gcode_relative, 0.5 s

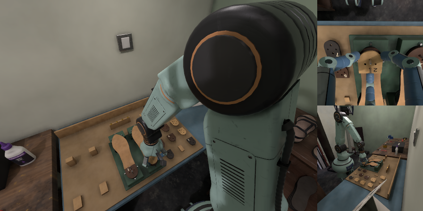R 306 43 73, -1 1 -100, 49 87 0, 47, tips 0 -31 147, 27 16 146, -28 16 146. Base. Camera 43 167 676, 63 -38 -68, -52 -86 0

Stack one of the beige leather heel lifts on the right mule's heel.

G91 G1 X0.1 Y-0.1 Z-3.5 A0.0 B0.0 C0.0 S33.3
M100 (thumb) 0.0 -10.3 3.6
M100 (index) 12.2 8.6 5.3
M100 (middle) -12.1 7.3 4.5
